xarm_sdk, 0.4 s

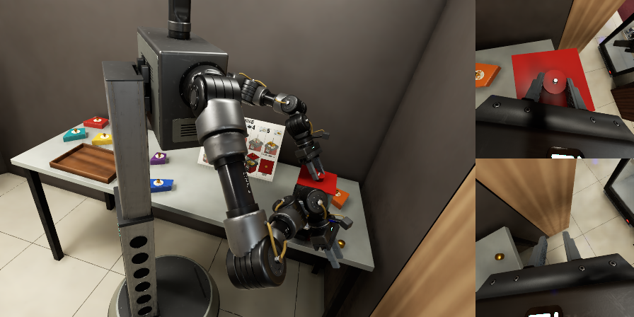R 404 -511 191, 34 -52 -78, -84 -55 0, 32. L 540 -220 277, 26 -61 -75, -92 -39 0, 40. Base. Camera -173 -840 841, 42 74 -52, 90 -42 13
right.set_servo_cartesian([403.6, -511.0, 191.5, 179.9, -38.4, -56.9])
right.set_gripper_position(245)
left.set_servo_cartesian([540.1, -220.1, 277.2, -179.9, -41.7, -67.3])
left.set_gripper_position(313)
base.move(0.0, 0.0, 0.0)

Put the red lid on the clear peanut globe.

left.set_servo_cartesian([540.3, -220.3, 275.6, -179.7, -41.2, -67.5])
left.set_gripper_position(444)
